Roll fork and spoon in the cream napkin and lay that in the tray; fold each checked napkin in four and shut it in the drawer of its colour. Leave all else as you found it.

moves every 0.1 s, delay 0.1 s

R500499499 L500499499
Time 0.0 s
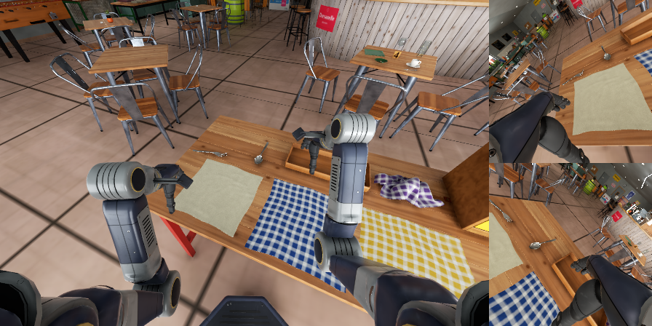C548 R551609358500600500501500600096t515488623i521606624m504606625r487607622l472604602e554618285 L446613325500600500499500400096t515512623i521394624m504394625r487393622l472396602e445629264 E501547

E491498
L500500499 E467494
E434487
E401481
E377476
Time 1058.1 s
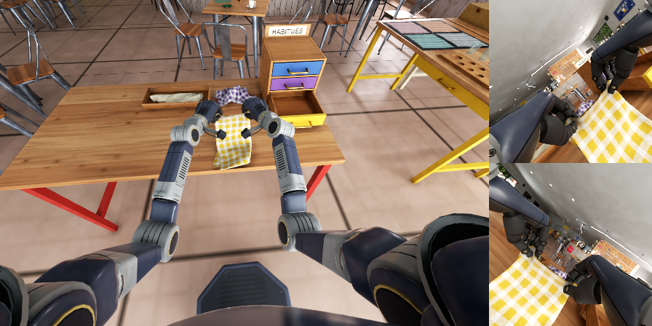C555 R498624403473579555466439571000t517545624i522559625m505553627r488546621l473551610e532619283 L468624400515580559480561423000t517455622i525444626m504448624r488452621l472451610e441618277 E494554

R499505506499501499500r500501500 L500505505
L500502502
R500499499500500500500
Rr500499500
hold
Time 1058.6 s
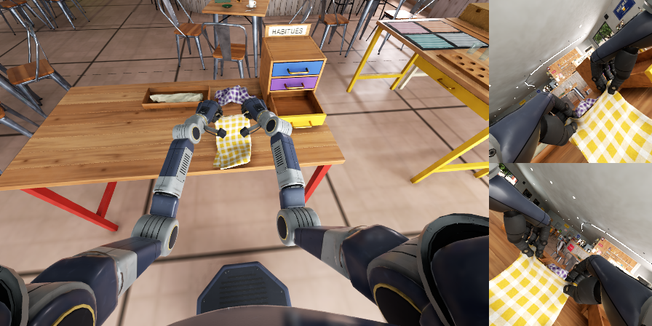C555 R498626405474580554466440572000t517545624i522559625m505553627r488547621l473551610e532618285 L468626403515580558480560423000t517455622i525444626m504448624r488452621l472451610e441618278 E494554

hold
R501493494501500500500r500501500 L501493494
R501486488 L501486488501500500500
R501482483502500501500 L501481483502500500500
R502479481r500499500 L502480480502500500500
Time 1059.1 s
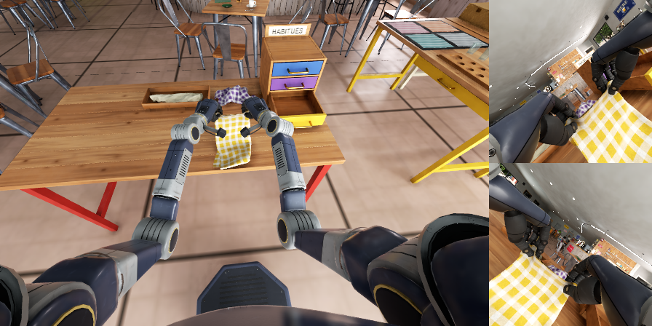C555 R498621401474579556466438571000t517545624i522559625m505553627r488547621l473551610e532620281 L468621399515579559480561423000t517455622i525444626m504448624r488452621l472451610e441619275 E494554

R502478480502500501500 L502478479502500499500
R501476479503500501500 L501476479503500499500
R502475478502500501500r500501500 L501475478
R502474477502500501500 L502475478502500500500
R502475478502500502500 L503475478503500499500
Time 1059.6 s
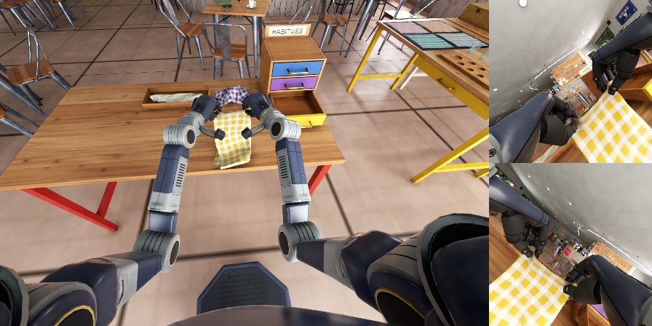C555 R499608390472576559468435568000t517545624i522559625m505553627r488546621l473551610e533623275 L469608388516576563481565426000t517455622i525444626m504448624r488452621l472451610e442623269 E494554

R503477478502499501500 L503475477503500499500
R502476478502499501500r500499500 L502475478
R501474477502500501500 L501475478502500500500
R502473477503500501500 L501474477503500499500
R502472476503500501500r500501500 L502473476
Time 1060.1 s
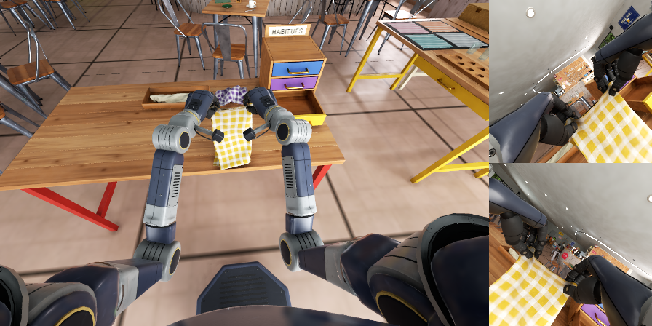C555 R500594378470572563469431565000t517545624i522559625m505553627r488546621l473551610e534625271 L470594376517573567482569430000t517455622i525444626m504448624r488452621l472451610e443625265 E494554

R502472475502500501500 L502472476502501499500
R502473476502500501500 L502473477503500500500
R502476477502500501500r500499500 L502476477502500500500
R502479477502500501500 L502479477502500499500
R502485478 L502484478502500499500
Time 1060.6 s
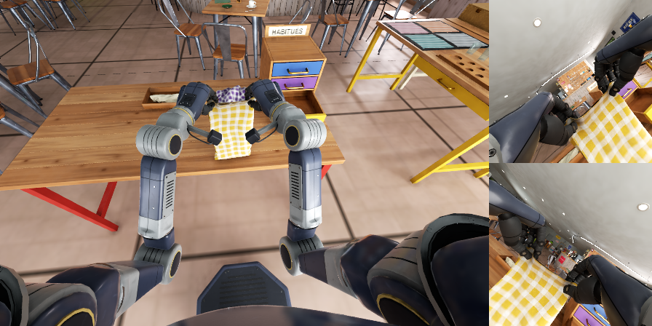C555 R501581366469569566471428562000t517545624i522559625m505553627r488546621l473551610e534625270 L471581364518569570483572433000t517455622i525444626m504448624r488452621l472451610e444625264 E494554

R502490479501499501500r500501500 L502490479
R502495480 L502494480501501500500
R501498481501500500500 L502498481
R501499481501500500500r500499500 L502500481501500500500
R502499482501500501500 L502499482
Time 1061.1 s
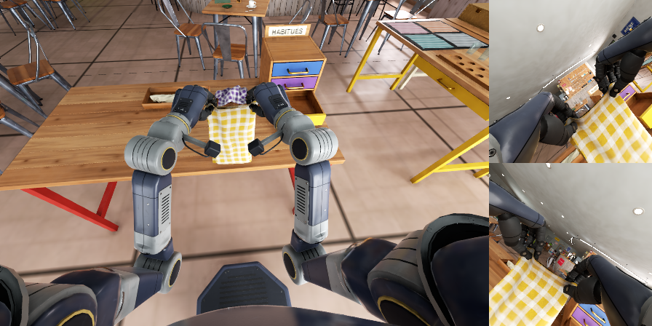C555 R502578356468568567471426561000t517545624i522559625m505553627r488547621l473551610e536627265 L472578353518568571483573434000t517455622i525444626m504448624r488452621l472451610e444627259 E494554

R502500485 L502499485501500500500
R501501488r500501500 L502500488
R501504492 L501504492
R500509495 L501509495
R500516496r500499500 L500516496
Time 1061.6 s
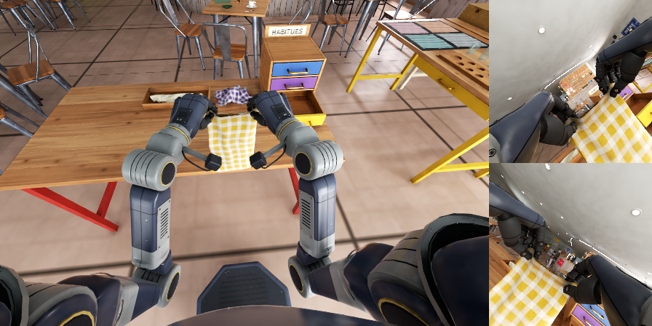C555 R503580351468567567472426561000t517545624i522559625m505553627r488547621l473551610e540629258 L473580348518567572483574435000t517455622i525444626m504448624r488452621l472451610e444628253 E494554

R500522496500500499500 L500521496499500500500
R500524497 L500523497
R500524498499500500500r500501500 L500523498
R500520498 L500521498
R500515498 L500516498
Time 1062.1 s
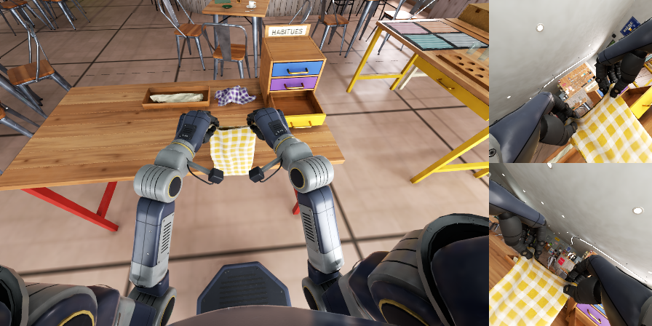C555 R503592350468568566471427561000t517545624i522559625m505553627r488547621l473551610e548630247 L473592347518568571483573434000t517455622i525444626m504448624r488452621l472451610e443630240 E494554

R500508498r500499500 L500508498
L500502499
R500500499 L500500499499500500500
Rr500501500
L500499499
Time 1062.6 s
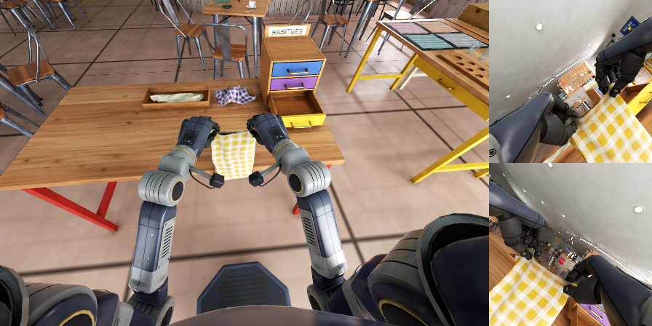C555 R503595349468568566471427561000t517545624i522559625m505553627r488546621l473551610e549630245 L473595347518569570483573433000t517455622i525444626m504448624r488452621l472451610e443630238 E494554

hold
Rr500499500
hold
hold
Rr500501500
hold
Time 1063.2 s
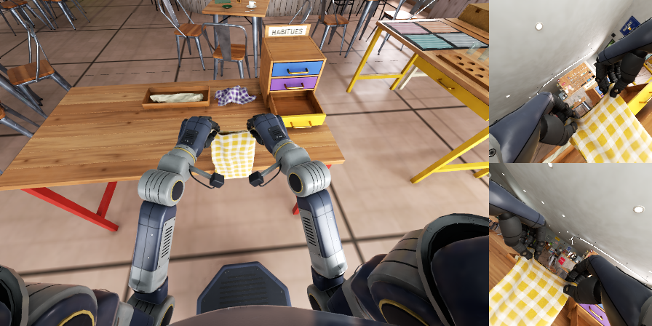C555 R503595349468568566471427561000t517545624i522559625m505553627r488546621l473551610e549630245 L473595347518569570483573433000t517455622i525444626m504448624r488452621l472451610e443630238 E494554

hold
R499501505r500499500 L500501505
R499502512499500499500 L499502512
R499504518 L498504518499500500500
R499505520r500501500 L498505520
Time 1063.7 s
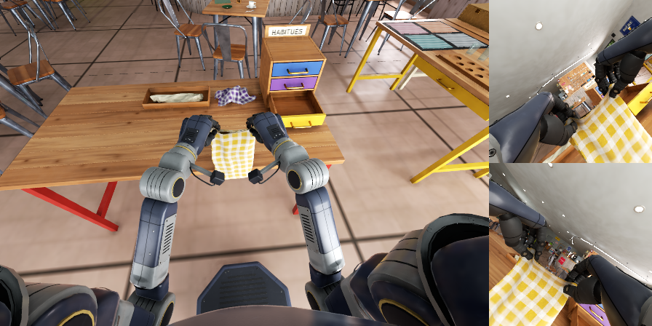C555 R502595353469569566471427562000t517545624i522559625m505553627r488546621l473551610e546630250 L473595351518569570483573433000t517455622i525444626m504448624r488452621l472451610e443630242 E494554

R499505521499500500500 L499505521499500501500
R499505522 L499505521
R498505522499500499500r500499500 L498506522499500500500
R498506522499500499500 L498507522499500500500
R498507521499500499500 L498507520499500501500
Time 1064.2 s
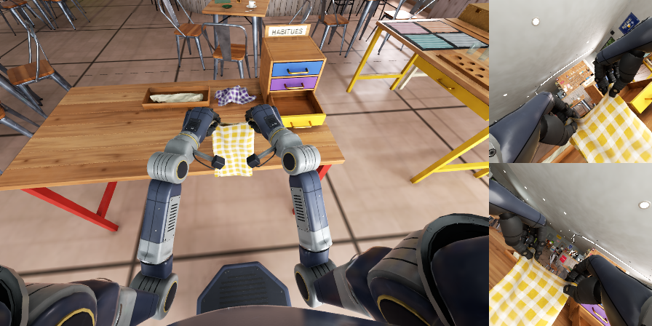C555 R501599365469570564470429564000t517545624i522559625m505553627r487547621l473551610e541629258 L472599363518571568482571432000t517455622i525444626m504448624r488452621l472451610e443629252 E494554

R499508519499500499500r500501500e489497513 L498508519499500501500
R499509519499500500500 L498509519499500500500
R498510520499500500500 L498510519498500500500
R499510521498501499500r500499500 L498510520
R499511520 L498510520499499501500
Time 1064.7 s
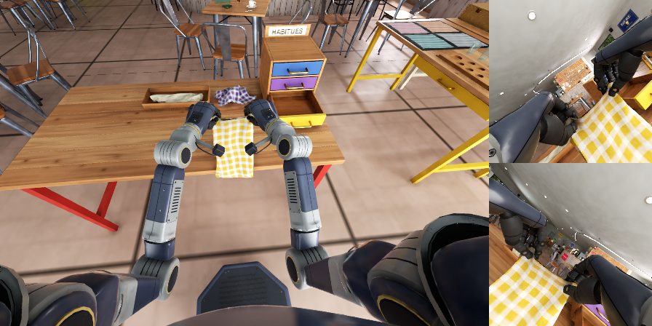C555 R500604377470572562469431565000t517545624i522559625m505553627r488547621l473551610e536627266 L471604374518573566481568429000t517455622i525444626m504448624r488452621l472451610e443627259 E494554

R499511519499500499500 L498512520498499501500
R499511518498500499500r500501500 L498512519498500500500
R498511518 L498511518499500500500
R498511518499500499500 L498511518499500501500
R499510517499500499500r500499500 L499510518498500501500
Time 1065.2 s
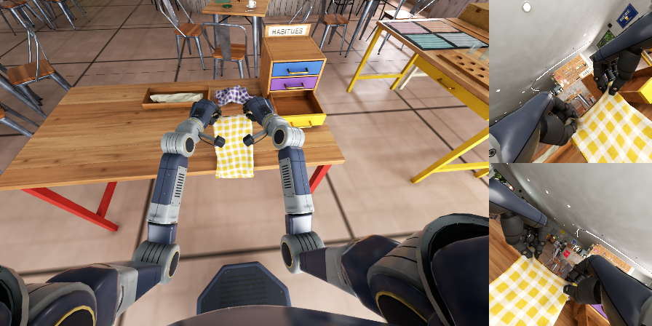C555 R499611388471575560468434568000t517545624i522559625m505553627r488547621l473551610e534624273 L470611385517575564481566427000t517455622i525444626m504448624r488452621l472451610e442624266 E494554

R499510517499500499500 L499510517
R499511518499500499500 L499511517499500500500
R498511518498500499500r500501500 L498511517498500501500
R498511518 L498511518
R499511518499500500500 L498511518499500500500
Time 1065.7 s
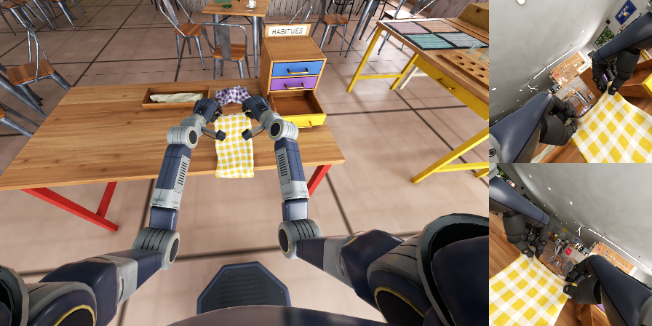C555 R498617398473577557466437570000t517545624i522559625m505553627r488546621l473551610e532621280 L469617396516578561480563425000t517455622i525444626m504448624r488452621l472451610e442620274 E494554

R499511517498500499500r500499500 L499511517498500500500
R499510515 L499509515
R499510514 L499509513499500501500
R499508512499501500500r500501500 L499508512
R499506509 L499506510499500500500
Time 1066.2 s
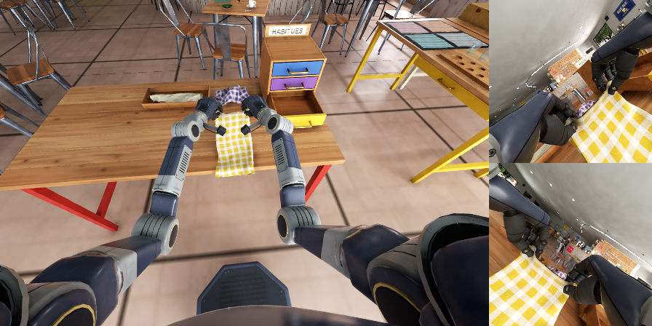C555 R497624407473579555466439571000t517545624i522559625m505553627r487546621l473551610e532617287 L468624405515580559480561423000t517455622i525444626m504448624r488452621l472451610e441616280 E494554

R499504507 L499504507
R499502503500500499500r500499500 L500502503
L500500500
R500499498
Rr500501500
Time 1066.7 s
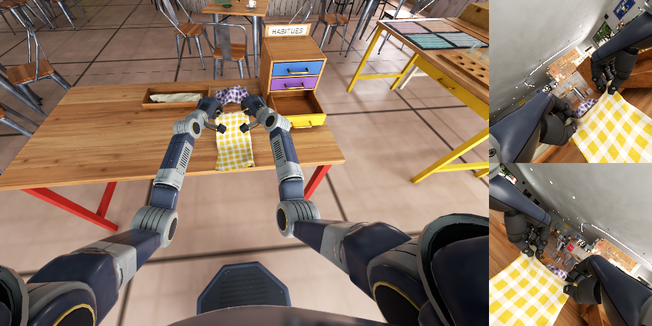C555 R497626410474580555466440572000t517545624i522559625m505553627r487546621l473551610e532616289 L468626407516580558480560423000t517455622i525444626m504448624r488452621l472451610e440614282 E494554

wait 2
R500500496r501500500 L501500496
R501500493r501499499 L501500493
R501500490 L501501490
R501500489 L501501488
R501502488 L501502488
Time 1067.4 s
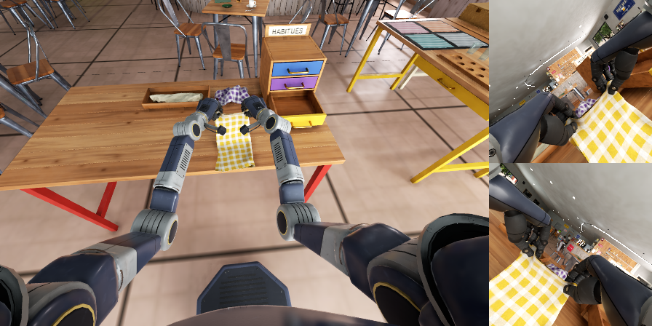C555 R497626407475580555466440572000t517545624i522559625m505553627r488546620l473551610e532618286 L468626405515580558480560423000t517455622i525444626m504448624r488452621l472451610e441617279 E494554

R501502487 L501501488
R501503486 L501502486
R501503485 L502503485
R502503484 L502504484
R503504483 L502505482
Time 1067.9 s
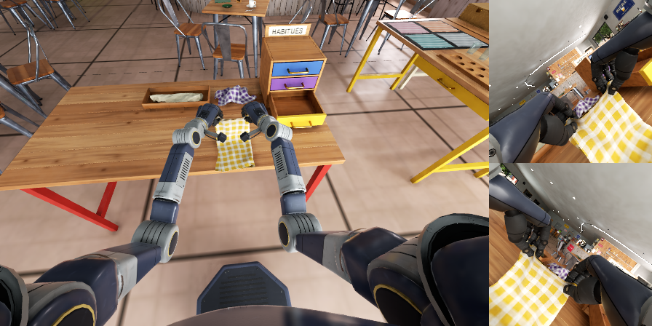C555 R498628400475580555466440572000t517545624i522559625m505553627r488546620l473551610e533622279 L469628398515580558480560423000t517455622i525444626m504448624r488452621l472451610e441621273 E494554

R502505482 L502505481
R502505481 L503505482
R503505482 L503506483
R503507483 L502507483
R502508483 L501508483
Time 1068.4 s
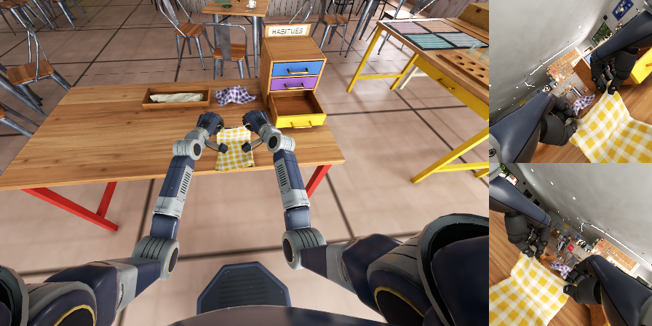C555 R500631391475580555466440572000t517545624i522559625m505553627r488546620l473551610e536626270 L470631389515580558480560423000t517455622i525444626m504448624r488452621l472451610e442625264 E494554

R501509483 L502509482
R502510483 L502510482
R502512483 L502511483
R502513483 L502513483
R502513484 L502513484
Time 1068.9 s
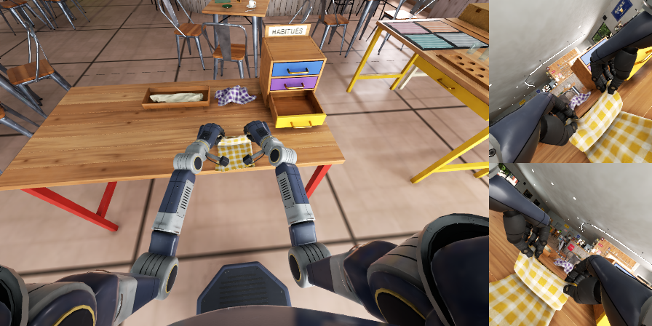C555 R500637382475580555466440572000t517545624i522559625m505553627r488546620l473551610e540628261 L471637380515580558480560423000t517455622i525444626m504448624r488452621l472451610e442628254 E494554

R502512484 L502513484
R502513485 L502512485
R502513485 L502513485
R501513485 L501513485
R501513485 L501513485
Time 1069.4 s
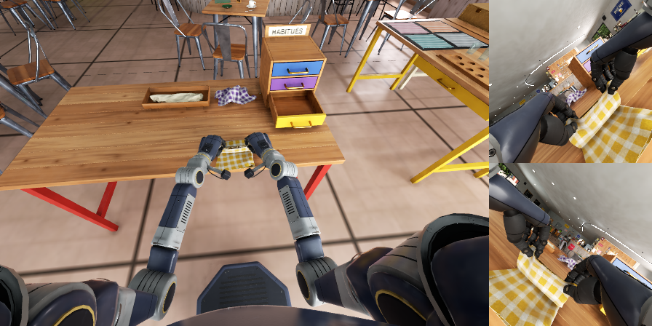C555 R502644374474580555466440572000t517545624i522559625m505553627r488546620l473551610e544630253 L472645372515580558480560423000t517455622i525444626m504448624r488452621l472451610e443629246 E494554

R501514485 L502513485
R501514486501500501500 L502513486501500500500
R501513487 L501512487
R501511489 L501511489
R501509492 L501508492501500500500
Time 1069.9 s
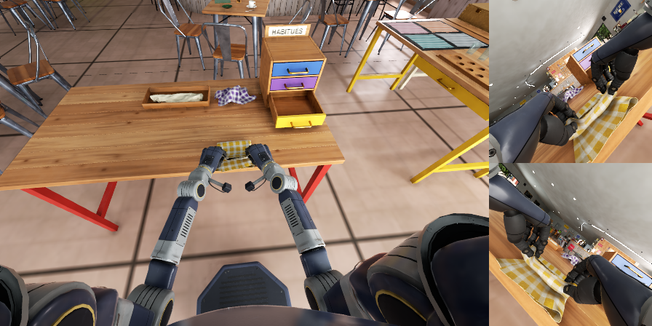C555 R502652367474579555467439572000t517545624i522559625m505553627r488546620l473551610e548630246 L473652364515579559480561423000t517455622i525444626m504448624r488452621l472451610e443630238 E494554

R500506495501500500500 L500506495
R500504497 L499505496501500500500
R500503497501499501500 L500503497
R500502498 L500502498501500500500
R501501499501500500500
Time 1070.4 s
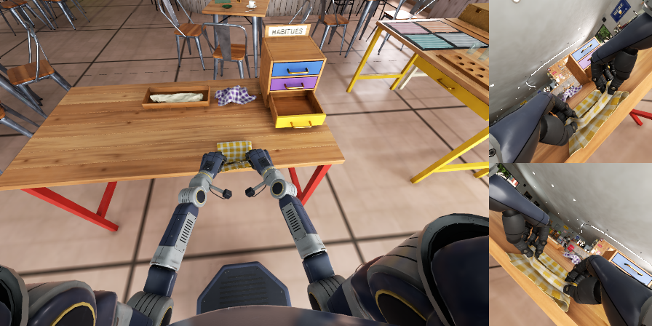C555 R502655365473578556467437570000t517545624i522559625m505553627r488546620l473551610e549630245 L473655363515578560480562424000t517455622i525444626m504448624r488452621l472451610e443630236 E494554

L500500499
hold
R500499499
hold
R500499498 L500499497
R500500497 L500500496
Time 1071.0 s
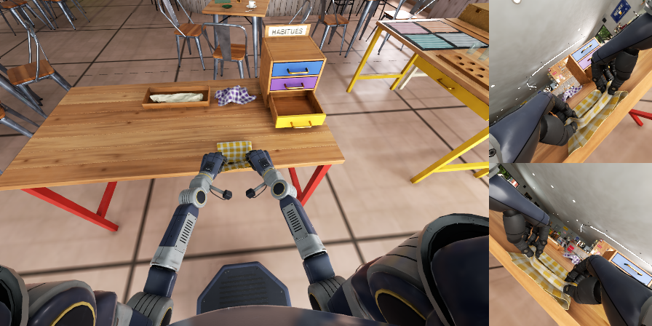C555 R502655365473578557467437570000t517545624i522559625m505553627r488546620l473551610e549630245 L473655362515578560480562425000t517455622i525444626m504448624r488452621l472451610e443630236 E494554

R500500496 L500500496
Rt502527487 L500500496
R500500497t501519491i499489496m500493495r499503501l499502500 L500500496t500487494i496513494m500503498r500498500l500497500
Rt499504497i499494498m499499497r499508501l500505500 Lt499500500i496505497m500497500r500493501l500494500
R500499498t498487500i499503500m499509499r500511501l499511500 Lt498513502i498495499m500490501r500487501l500489500
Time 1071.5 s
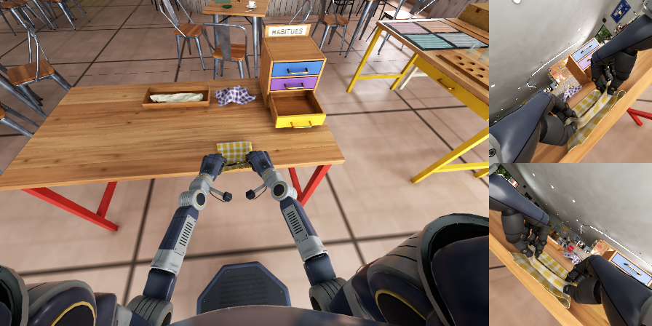C555 R502655364473578557467437570000t517545624i522559625m504554626r488549621l472553610e550630244 L473655361516578560480562424000t517455622i523443626m504448624r488450621l472448610e443630235 E494554

Rt498485500i499504500m500510499r500514501l500509500 L500499499t498515503i498494499m500489501r500490500l500488500
Rt499484501i500505501m500510500l499509500 Lt498515502i498493499m500491501r500492500
R500500499t500493501m500503500l500505500 Lt499506501i499496500m500497500l500495500
Rt500499500 Lt500501500i500499500
Rt500498500i500504500m500503500r500504500l501505500 Lt501502500i500497501m500497500r500495500l500495500
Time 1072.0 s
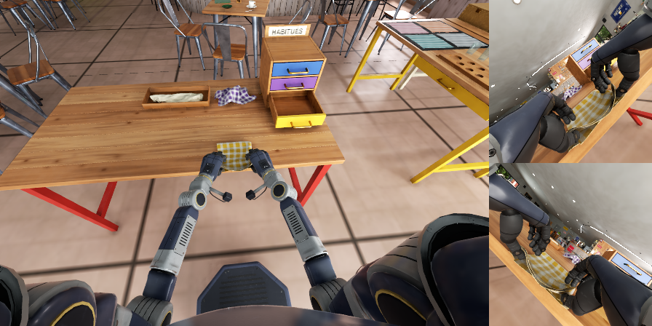C555 R502655364473578557467437570018t515530624i521563626m504563625r488563622l472565610e550630244 L473655361515578560480562424018t515470624i521437625m504437625r487438622l472436610e443630234 E494554

R500499498r500504500 L500500498
R500499497 L501500497t500503500i500497500r500496500l500496500
R500499495t500498500r500502500 L501499495
R501499493i500501500m500501500l500501500 L501499493t500502500i500498500m500499500r500499500l500499500
R501499489r500501500 L501499489t500501500i500499500
R501499486t500499500m500501500r500501500l500502500 L501500486t500501500i500499500m500499500r500499500l500499500
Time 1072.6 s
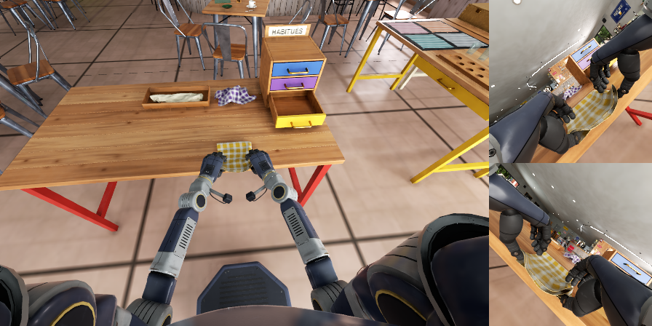C555 R503655362473578557467437570025t515527624i521567626m504567625r488567622l473569610e551629241 L473655358515578560480562425025t515473624i521433625m504433625r487433622l472431610e443630231 E494554

R501500485 L501500485t500501500m500499500
R501500485t500498500i500501500m500501500r500501500 L501500484i500499500m500499500r500499500l500499500
R501500485 L501499485t500501500
R501499487i500502500m500502500r500502500l500501500 L501499487t500502500i500498500m500498500r500498500l500498500
R501495490 L501495490
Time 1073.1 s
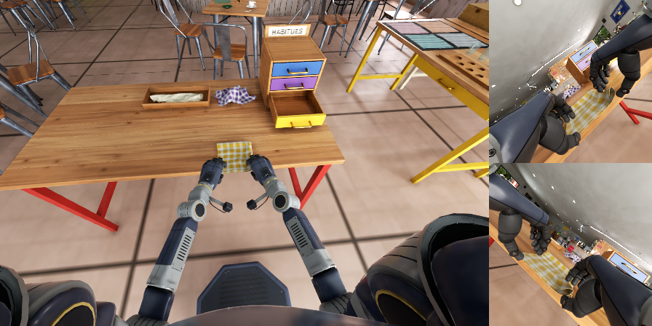C555 R503655354473578557466437570028t515525624i521568626m504568625r488569622l473571610e555628234 L474655351515578560480562424027t515474624i521432625m504432625r487432622l472430610e444629224 E494554

R501490492t500498500i500502500m500502500r500502500l499502500 L501491492t500502500i500498500m500498500r500498500l501498500
R501485492 L501485492
R501480492t500497500i500502500m500502500r500502500l500502500 L500480492t500502500i500498500m500498500r500498500l500498500
R501477493 L500477493
R500477494i500502500m500502500r500502500l500502500 L501477494t500502500i500498500m500498500r500498500l500498500
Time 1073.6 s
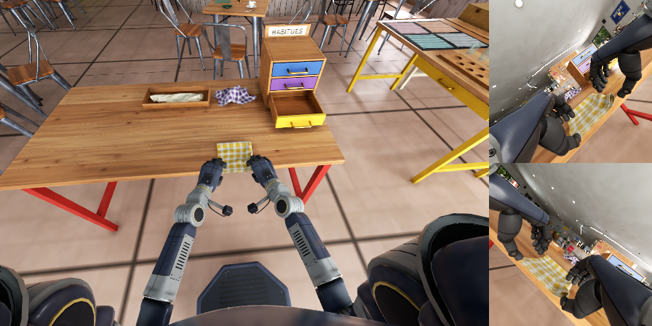C555 R504648350473578557467437570033t514523624i521571626m504571625r488571622l473573610e554627230 L474648346515578560480562425032t515477624i521429625m504429625r487429622l473427610e445628220 E494554

R500480495 L501480496
R500485496 L501485497
R500491498 L500492498
L500497498
hold
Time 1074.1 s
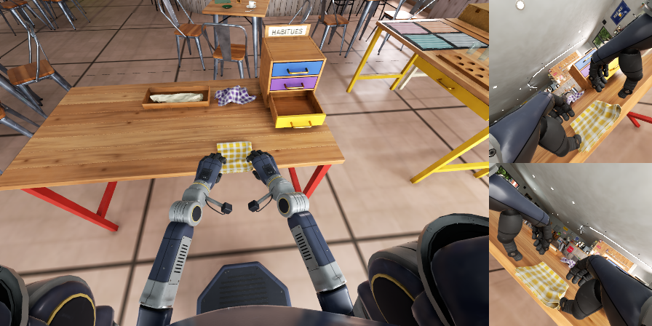C555 R504640348473578557467437570035t514522624i521572626m504572625r488573622l472575610e553627229 L474640345515578560480562424035t515478624i521428625m504428625r487427622l473426610e446628219 E494554

hold
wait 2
R499500499
hold
R499499499
hold
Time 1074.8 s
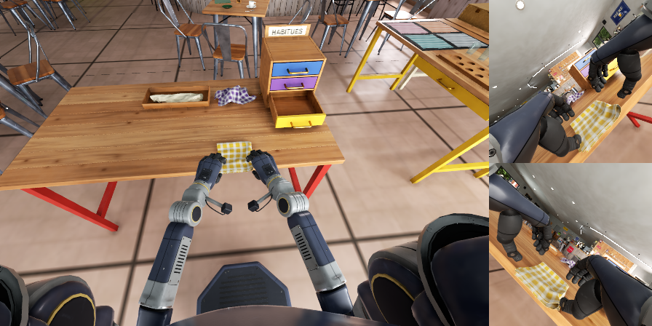C555 R504640348473578557466437570035t514522624i521572626m504572625r488573622l472575610e553627229 L474640345515578560480562424035t515478624i521428625m504428625r487427622l473426610e446628219 E494554

hold
hold
R507498504500501501500
R514496509501502501500
R519495512501503500500
R522494514501504500500
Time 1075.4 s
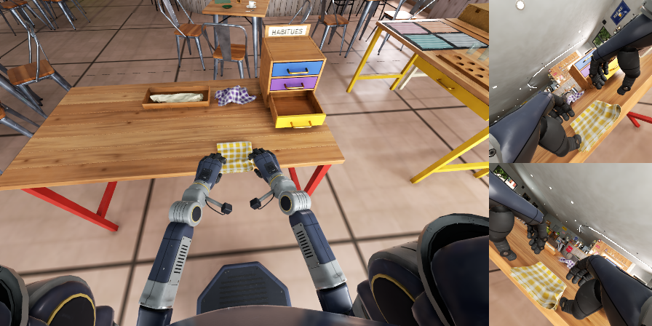C555 R508639351474577558468436570035t514522624i521572626m504572625r488573622l472575610e553628231 L474640345515578560480562424035t515478624i521428625m504428625r487427622l473426610e446628219 E494554

R524493516502504500500
R526492517502504500500
R528493517501504501500
R530492518502504501500
R530493519502505500500
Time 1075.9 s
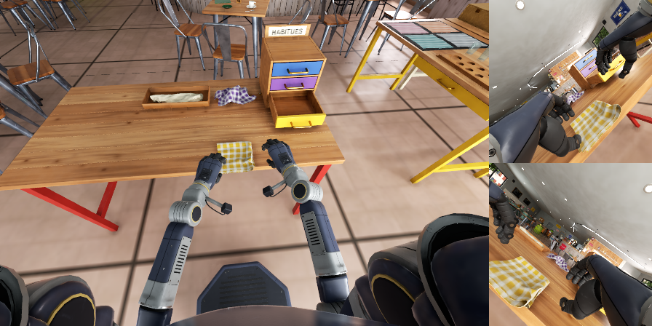C555 R522636361477575561474434571035t514522624i521572626m504572625r488573622l472575610e550629237 L474640345515578560480562425035t515478624i521428625m504428625r487427622l473426610e446628219 E494554

R529493520502505500500
R528494520502505501500
R527495519502504501500
R525496519502504500500
R523497520502505500500
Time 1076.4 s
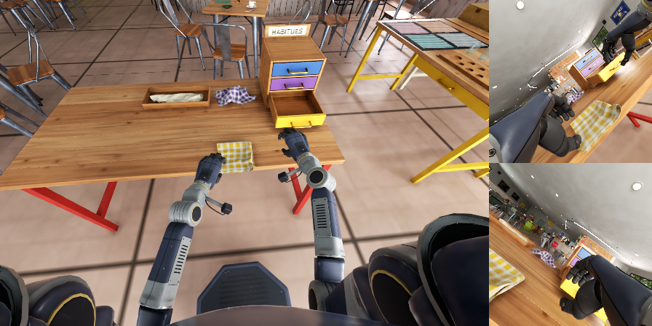C555 R537633372482573566481432570035t514522624i521572626m504572625r488573622l472575610e547630247 L474640345515578560480562424035t515478624i521428625m504428625r487427622l473426610e446628219 E494554

R522499520503505501500
R523501520503504501500
R523503520503505500500
R523504521503505500500
R522505521504505500500
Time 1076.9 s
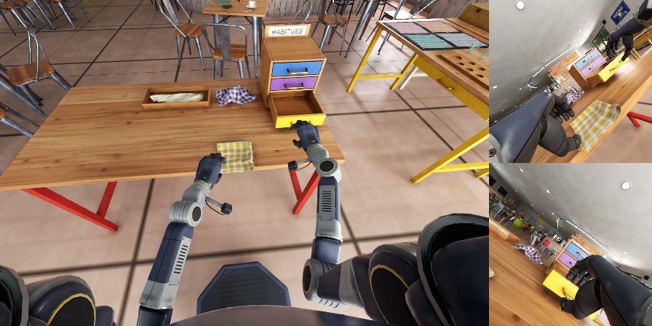C555 R550633384487569571488428568035t514522624i521572626m504572625r488573622l472575610e546629258 L474640345515578560480562424035t515478624i521428625m504428625r487427622l473426610e446628219 E494554

R520506521504505500500
R518507521503504500500
R515507520503504500500
R511507517
R506507515502502500500
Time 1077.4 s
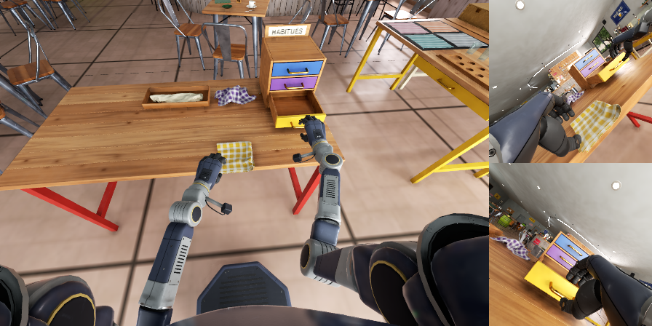C555 R560637396492565576493424565035t514522624i521572626m504572625r488573622l472575610e547627268 L474640345515578560480562424035t515478624i521428625m504428625r487427622l473426610e446628219 E494554

R501506513
R498507511
R498507509500500500500
R499507508
R499506506
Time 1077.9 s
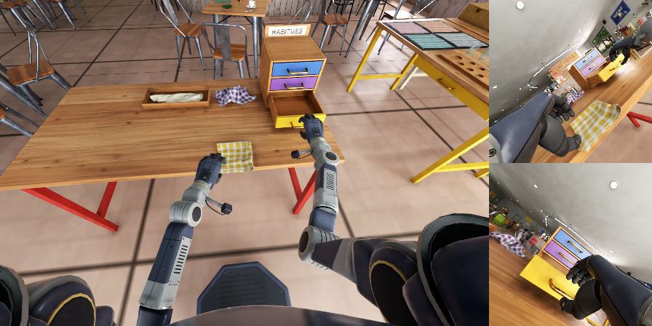C555 R560641403493564576494423564035t514522624i521572626m504572625r488573622l472575610e546625275 L474640345515578560480562424035t515478624i521428625m504428625r487427622l473426610e446628219 E494554

R499505504
R499502502
R500500500
hold
hold
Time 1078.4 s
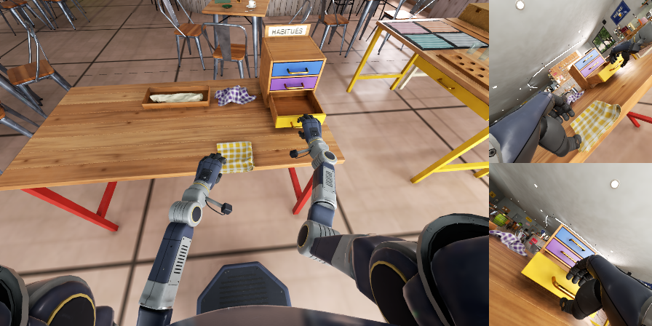C555 R560643405493564576494423564035t514522624i521572626m504572625r488573622l472575610e546625276 L474640345515578560480562424035t515478624i521428625m504428625r487427622l473426610e446628219 E494554

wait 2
R500501502
R499503504i500499500m500499500r500499500
R499505506
R499505506l500499500
R499504505
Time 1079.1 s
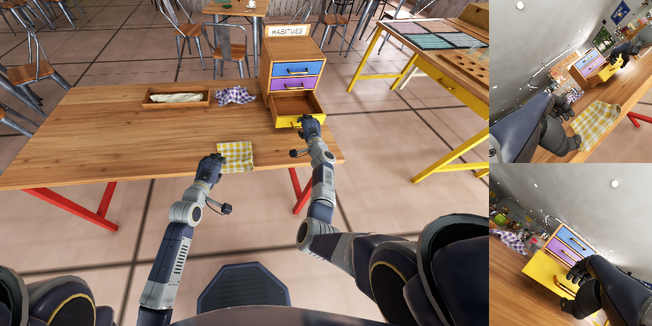C555 R560645407493564576494423564035t514522624i521572626m504572625r488572622l472575610e545623280 L474640345515578560480562424035t515478624i521428625m504428625r487427622l473426610e446628219 E494554

R499502504
hold
hold
hold
Rt501505500i500494500m500495500r500495500l500496500
hold
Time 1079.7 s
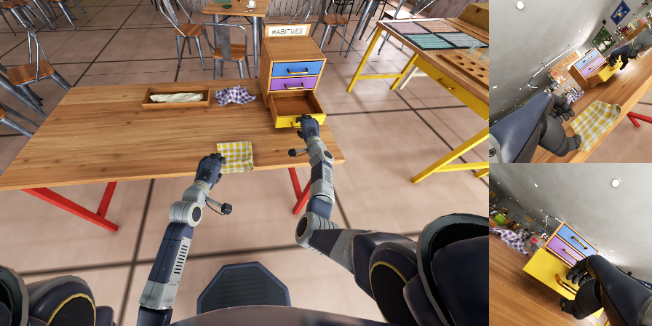C555 R560647409493564576494423564033t515523624i521570626m504571625r488571622l473573610e545622281 L474640345515578560480562424035t515478624i521428625m504428625r487427622l473426610e446628219 E494554

Rm500495500r500495500l500496500
Rt500503499i500497499m500499499l500497500
Rt501508498i500495498m500498499
R500499499t500501500i500499500m500499500
Rt500505499i500497499m500498500r500494500l500494500
Rt499500501i500498501m500496501r500495500
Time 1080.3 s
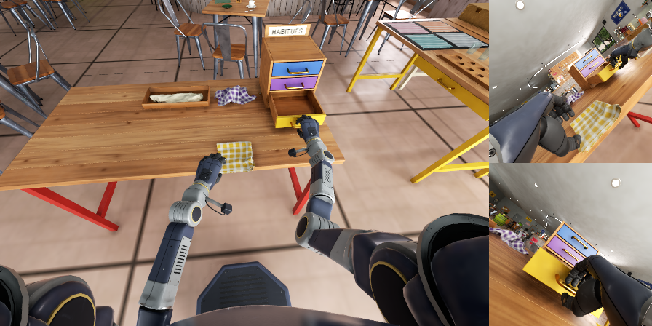C555 R560647409493564576494423564019t516530623i521563625m504565625r488566622l473568610e545622281 L474640345515578560480562424035t515478624i521428625m504428625r487427622l473426610e446628219 E494554

Rt499502501r500495500
Ri500498501m500496500
Rt501500500i500499500m500499500
Rt501509498i500494499m500496499
Rt500503500i500496500m500497500r500496500l500496500
